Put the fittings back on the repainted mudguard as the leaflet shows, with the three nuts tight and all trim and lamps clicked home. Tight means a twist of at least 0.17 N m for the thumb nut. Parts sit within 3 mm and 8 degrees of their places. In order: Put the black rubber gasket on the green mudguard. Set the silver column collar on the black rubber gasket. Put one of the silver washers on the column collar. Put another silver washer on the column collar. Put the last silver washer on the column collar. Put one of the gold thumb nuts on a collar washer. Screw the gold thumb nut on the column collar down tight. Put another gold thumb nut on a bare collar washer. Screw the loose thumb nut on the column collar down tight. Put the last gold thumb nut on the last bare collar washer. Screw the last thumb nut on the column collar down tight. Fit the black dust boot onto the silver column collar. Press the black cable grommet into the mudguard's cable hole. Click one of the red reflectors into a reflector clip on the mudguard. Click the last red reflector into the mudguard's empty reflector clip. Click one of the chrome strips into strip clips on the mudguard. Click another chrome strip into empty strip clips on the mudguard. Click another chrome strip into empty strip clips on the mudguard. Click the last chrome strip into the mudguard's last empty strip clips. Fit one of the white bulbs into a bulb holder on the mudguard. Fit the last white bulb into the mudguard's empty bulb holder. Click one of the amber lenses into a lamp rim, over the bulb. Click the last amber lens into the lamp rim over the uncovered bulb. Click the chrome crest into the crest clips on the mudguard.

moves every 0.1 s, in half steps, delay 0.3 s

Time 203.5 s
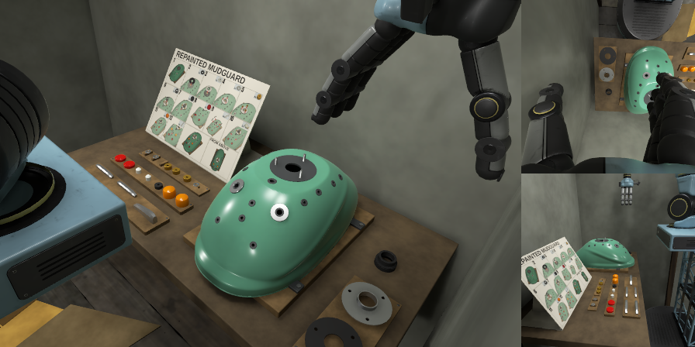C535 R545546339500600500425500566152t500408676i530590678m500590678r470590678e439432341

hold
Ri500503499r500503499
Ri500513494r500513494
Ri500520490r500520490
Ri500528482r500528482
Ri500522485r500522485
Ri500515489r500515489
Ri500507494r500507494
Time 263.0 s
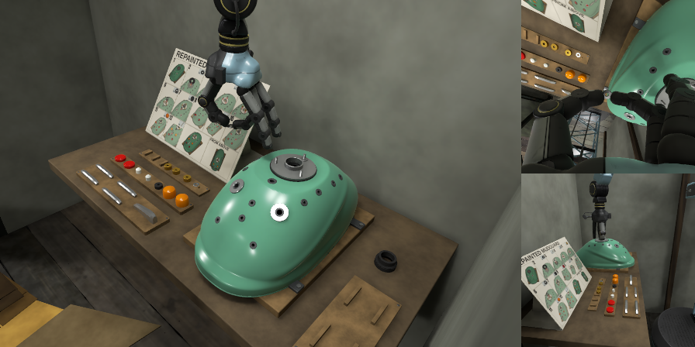C535 R493598433500600500594500465009t500482658i530600674m500514660r470601674e419440421

R584496436500490500500
R583502434500490500500e574508475
R580506437500490500500e568514476
R566514448500492500500e563520479
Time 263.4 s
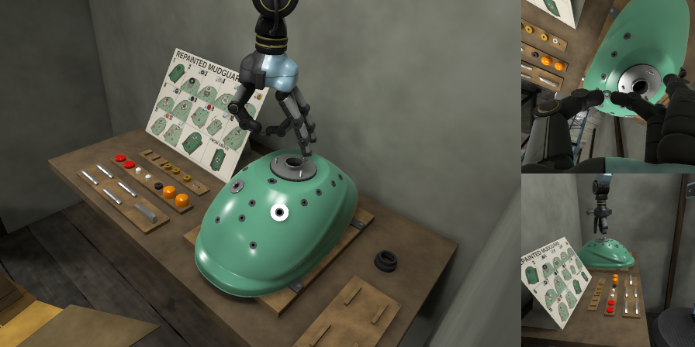C535 R511594419500600500596500472009t500482658i530600674m500514660r470601674e433438415

R552522459500494500500e552522484
R531528474500496498500e535522492
R512528489e520520499
R500518498e509512502
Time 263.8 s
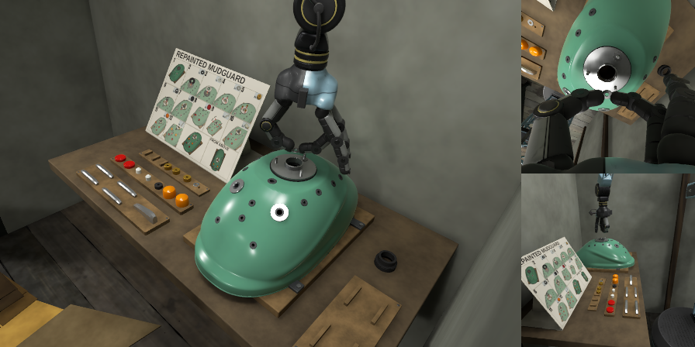C535 R528596406499600500598501479009t500482658i530600674m500514660r470601674e449441410

Re504502499
hold
hold
R500500500
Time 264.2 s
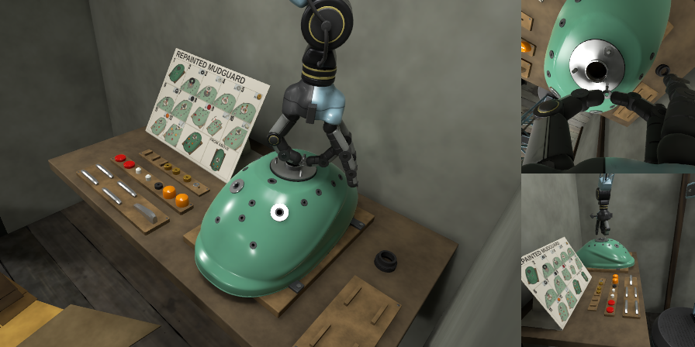C535 R530601404500600500598500481009t500482658i530600674m500514660r470601674e455445409

hold
R500506498
R500514498
R500520498
R500516498
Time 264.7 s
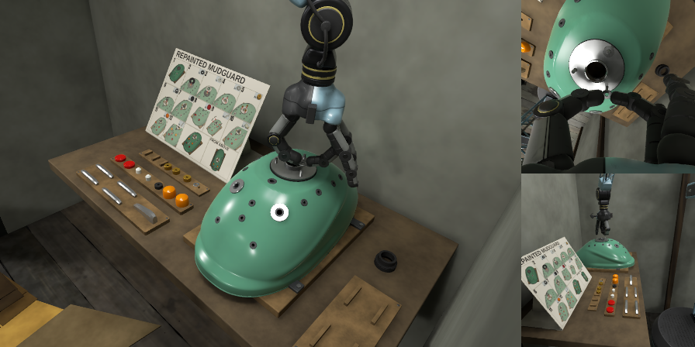C535 R530601404500600500598500481009t500482658i530600674m500514660r470601674e455444409

R500510500
R498504502
hold
R502502500e500504502
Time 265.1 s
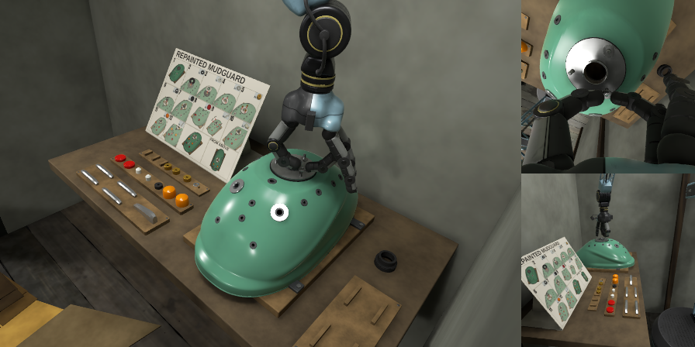C535 R530605404500600499598500480009t500482658i530600674m500514660r470601674e456446409

R502502498e500504502
R499500496
R498500498
R497500503
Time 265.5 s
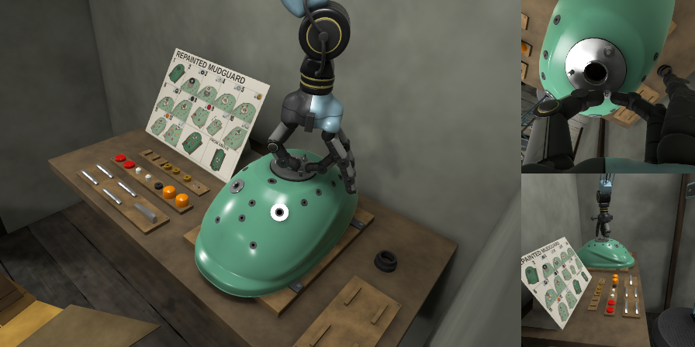C535 R530605404500600500598500480009t500482658i530600674m500513660r470601674e457447409

R498504502
R500508500
R500512500
R500512500
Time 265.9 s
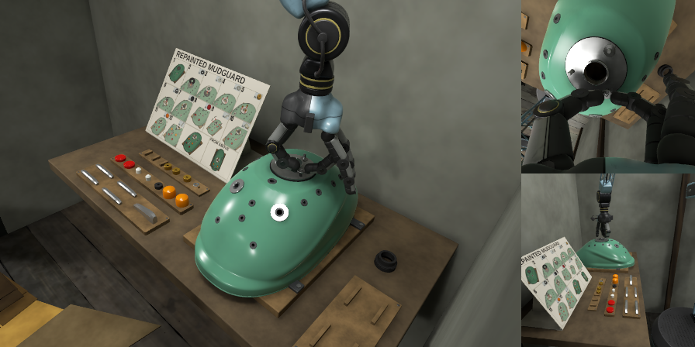C535 R530605404500600500598500480009t500482658i530600674m500514660r470601674e456447409

R500508500
hold
hold
Rm500497499
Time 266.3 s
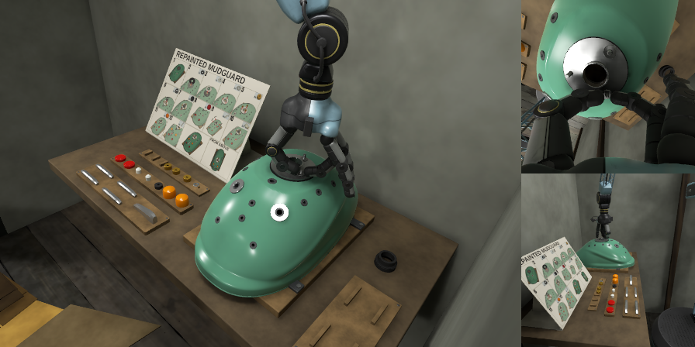C535 R530608404500600499598500480009t500482658i530600674m500514660r470601674e457448410

Rt500501500m500499500
Rt500499500m500501500
hold
Rt500498500m500501500
Rt500498500m500502500
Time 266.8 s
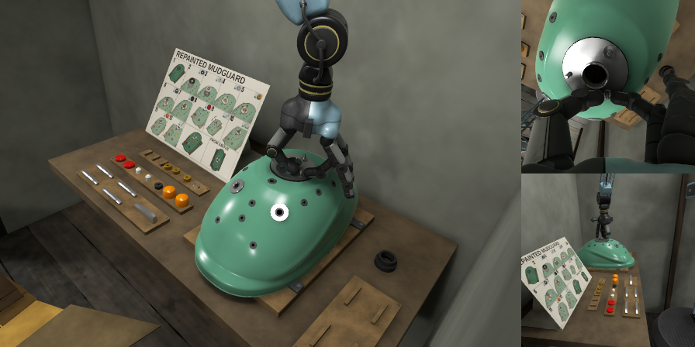C535 R530608404500600500598500481009t500482658i530600674m500514660r470601674e457449410

Rt500496500i500503498m500504500r500503498
Rt500496500i500513493m500506500r500512493
Rt500498500i500518489r500516490
Ri500517488r500516489
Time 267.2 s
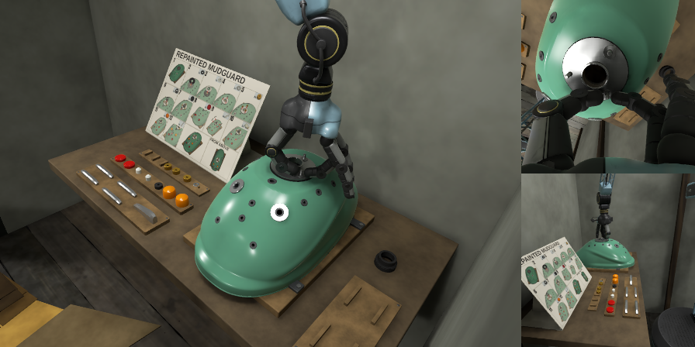C535 R530608404500600500598500480011t500480658i530600674m500515660r470601674e457449410

Ri500511491r500513490
Ri500508494r500509493
R500496500i500505496
R498476500500504500500r500502498
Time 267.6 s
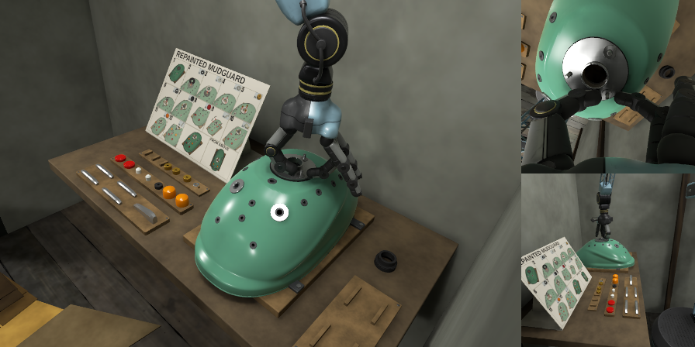C535 R530608404500600500598500480020t500477658i530616664m500520660r470615665e457449410

R494454501500510500500r500501499e474472502
R479438515500522500500i500502498e451466511
R460436530498532500500r500503497e430464518
R442446544498536500500e417472525
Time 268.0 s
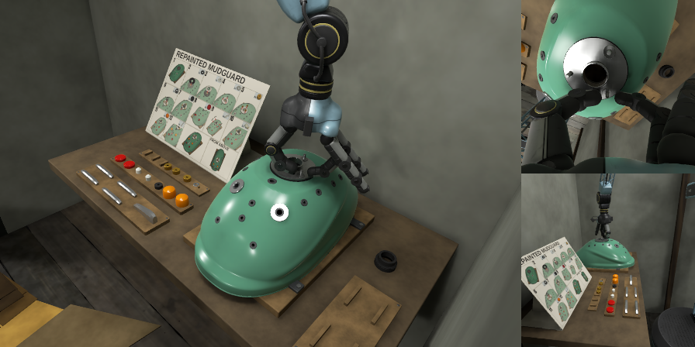C535 R530606404500600500598500479020t500477658i530623658m500521660r470624658e457447409

R432464550498536500500e414482530
R426482554498536500500r500504497e419494531
R426498552498538500500e423504530
R428510553498538502500r500502498e427514531
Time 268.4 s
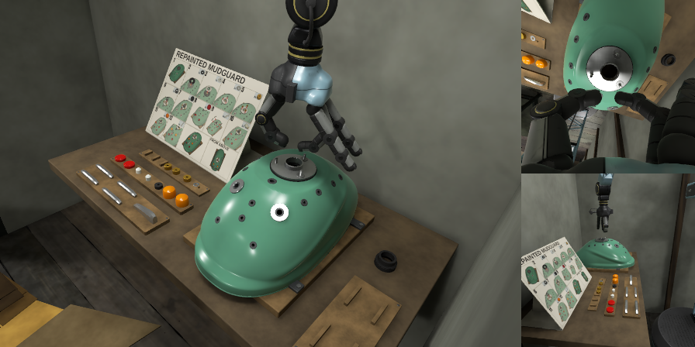C535 R522593410500600499591499459020t500477658i530623659m500521660r470622659e443439413

R428520553498536500500e431524532
R430530553498536500500e435528531
R432536552500536500500e439532528
R435542550500536500500
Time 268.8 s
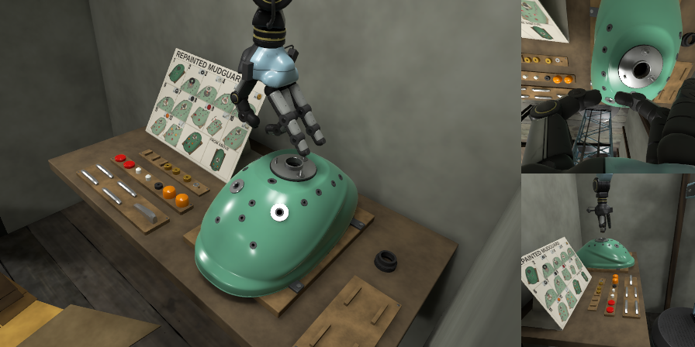C535 R506591421500600498575499434020t500477658i530623659m500521660r470625657e425439419

R439548547500536500500
R442554542498536500500
R443558540498536498500
R447564539500536498500e454560525
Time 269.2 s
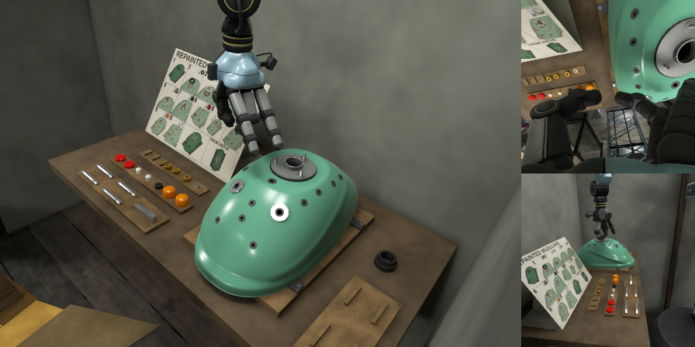C535 R491599432499600497554498416020t500477658i530623659m500521660r470625657e412447426

R451570536500538498500
R457574535500538500500
R460576532500536500500
R465582524500536498500e477568516
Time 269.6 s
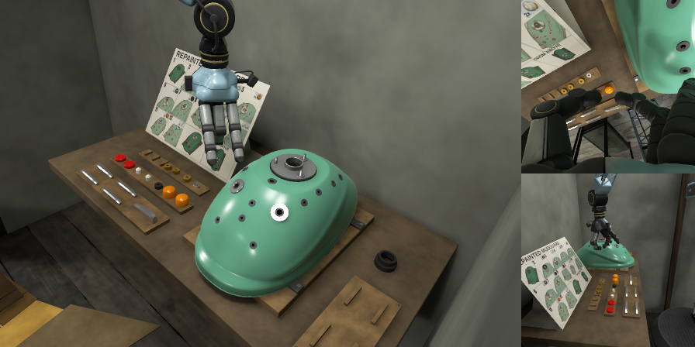C535 R478612441499600496528496404020t500477658i530623659m500521660r470625657e401458431

R470584521500536498500e481576515
R477584516500534498500e492574512
R486580511500532498500e500566508
R495566505502526498500e503556505
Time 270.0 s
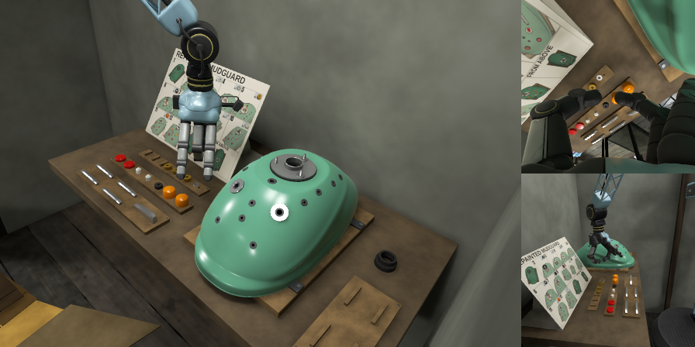C535 R469629448499600495500495400020t500477658i530623659m500521660r470625657e396473435

R498546502502516500500
R500524500
R500506500502502500500
R500500500
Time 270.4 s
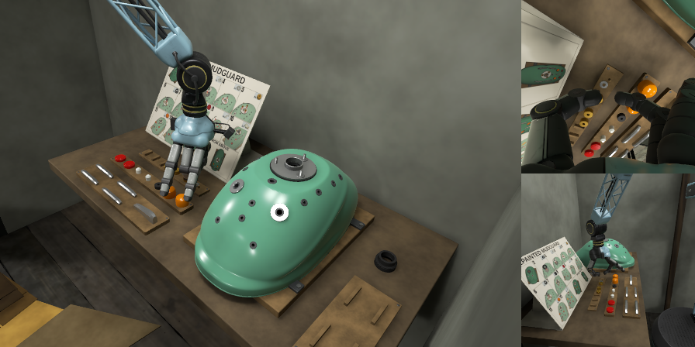C535 R466646451499600494476494403020t500477658i530623659m500521660r470625657e394489437

hold
R500502500
R498516502
R497532505
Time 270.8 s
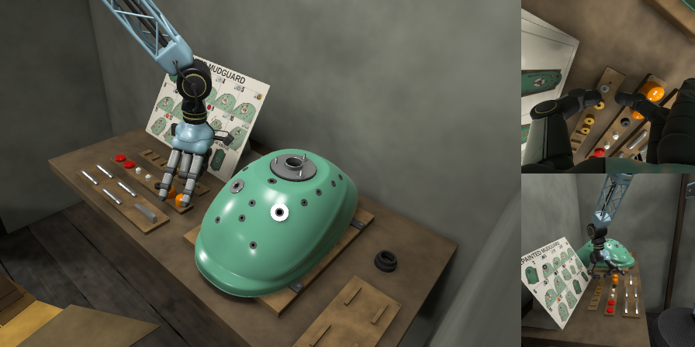C535 R466650451499600495472495404020t500477658i530623659m500521660r470625657e396491437

R498532502
R500520500
R500506500500500500500
R500504498
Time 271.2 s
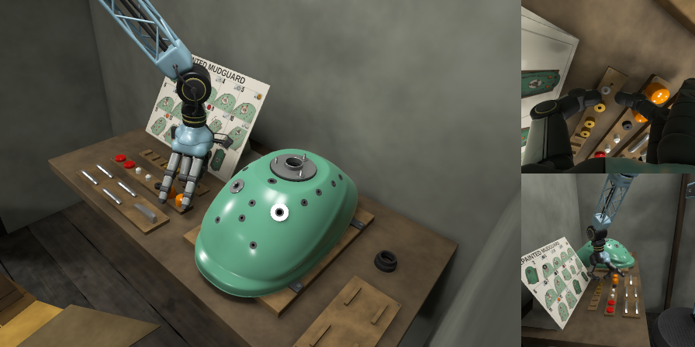C535 R465653452498600495472495404020t500477658i530623659m500521660r470625657e396494437

hold
Rt500500501i500502498m500498500
Rt500504501m500495500
Rm500495500
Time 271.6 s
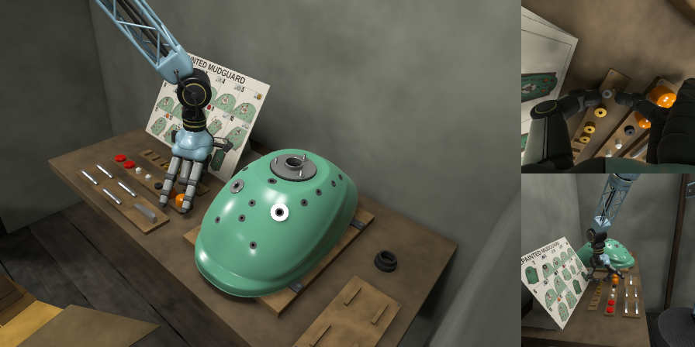C535 R465655452499600495472495404019t500478657i530623659m500521660r470625657e397496437

Rm500495500
Rt500503501m500495500
Rt500503501m500495500
Rt500500501m500498500
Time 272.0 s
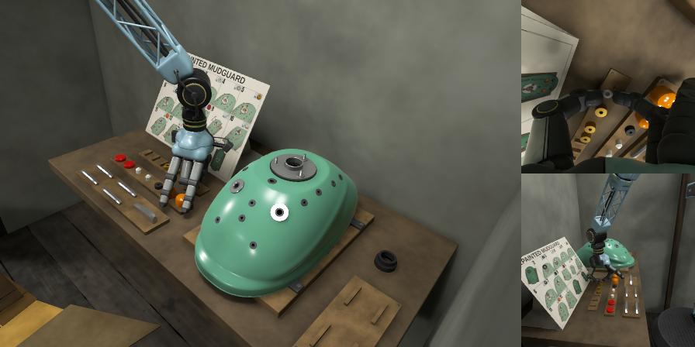C535 R466655452499600495472495404013t500481657i530622659m500516660r470625657e397495437

Rt500500499i500502498m500497497r500499501
Rt500502498i500498501m500494496r500494505
Ri500494505m500493495r500493506
Rt500504499i500492506r500493506
Ri500493505m500493497r500492506
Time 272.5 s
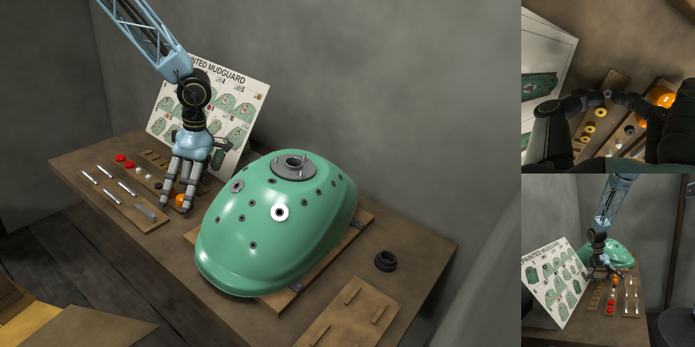C535 R465655452499600495472495404009t500482658i530622659m500514661r470625657e397495437

R502500498i500495503r500492506
R500494498i500498501r500492506
R500488498r500492505e492492500
R500480500t500504498i500501499r500492505e492488500
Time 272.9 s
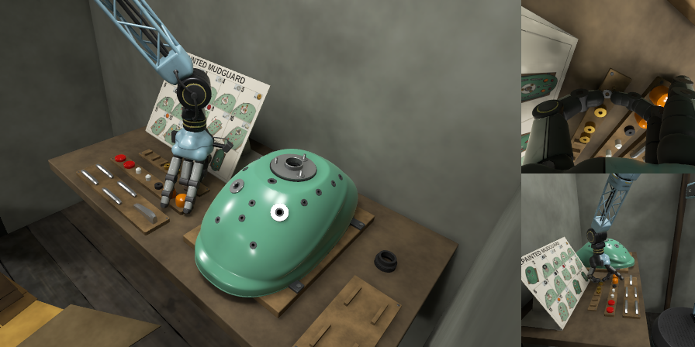C535 R465655452499600495473495404009t500481657i530611668m500514660r470617664e397496437

R500476500e492486500
R502484498r500494503e494488499
Re502492500
Rr500495502
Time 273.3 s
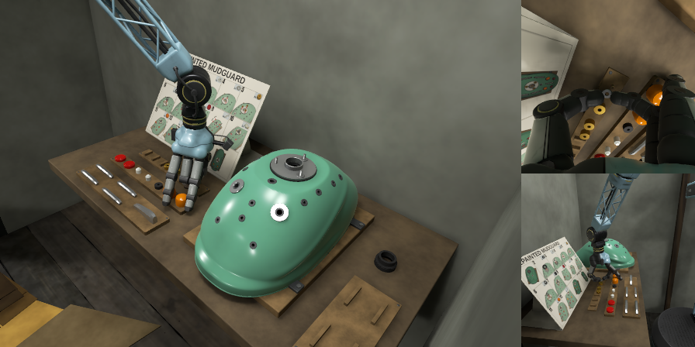C535 R465653452499600495473495404009t500481658i530604673m500514660r470606671e396494437

R500500500r500495502
R500496500r500495502
R502476500500496500500m500494497r500496502
R505454497500490500500t500503498
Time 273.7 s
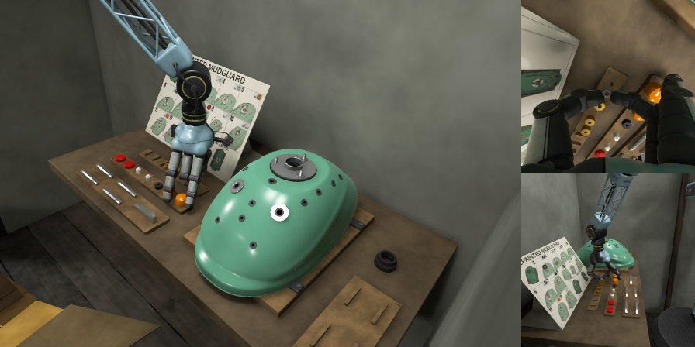C535 R466651452499600495473495404009t500481658i530602674m500514660r470600674e396492437

R511428493500484500500m500495497r500499500e493444495
R518410488500480500500i500506496r500501500e490432492
R527400482500478500500i500507496r500502499e497424488
R535400474498478500500m500495498r500503499e509422486
